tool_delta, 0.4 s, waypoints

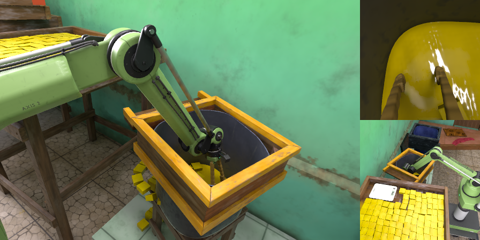R 254 773 707, 25 94 -24, -67 -1 -74, 65. Camera 1258, 5 52 85, 100 -9 0

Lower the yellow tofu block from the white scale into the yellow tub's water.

R550502367500500500500
